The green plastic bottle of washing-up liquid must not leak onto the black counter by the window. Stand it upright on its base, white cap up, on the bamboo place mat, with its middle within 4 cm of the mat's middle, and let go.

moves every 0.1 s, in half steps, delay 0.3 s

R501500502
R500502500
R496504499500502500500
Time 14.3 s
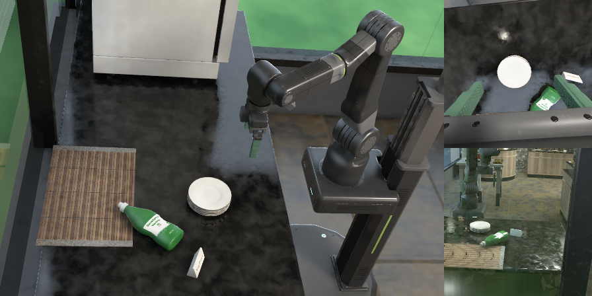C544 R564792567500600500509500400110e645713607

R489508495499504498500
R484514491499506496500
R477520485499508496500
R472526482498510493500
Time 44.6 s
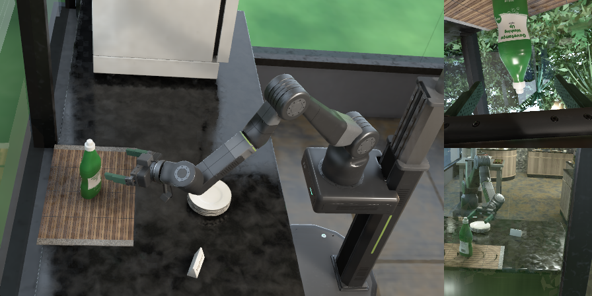C544 R469820560412527538460497408110e585755577

R506494500
hold
hold
hold
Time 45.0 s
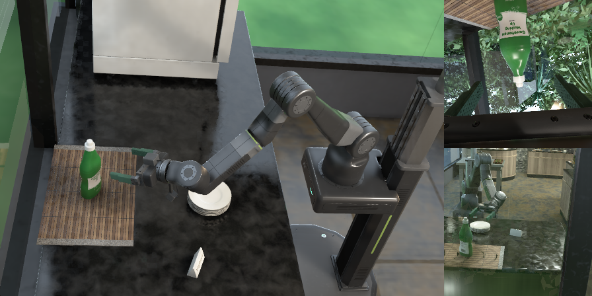C544 R473818558412528538460497408110e588751576

hold
hold
hold
hold
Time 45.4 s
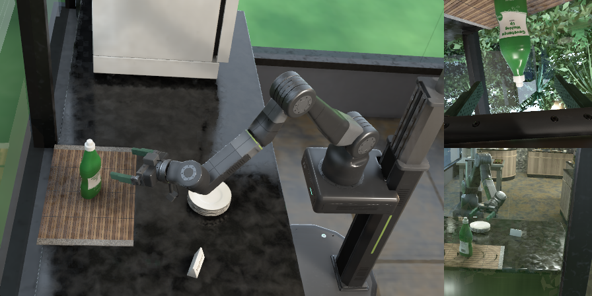C544 R473817558412528538460497409110e588751576

hold
hold
hold
hold
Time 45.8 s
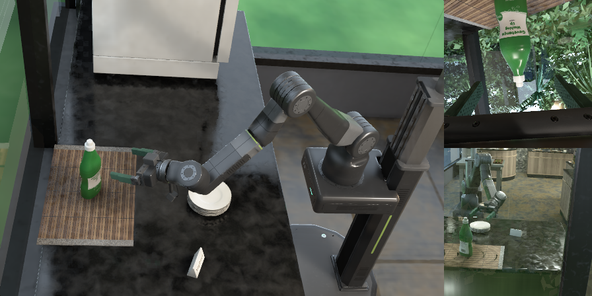C544 R473817558412528538460497409110e588751576

done
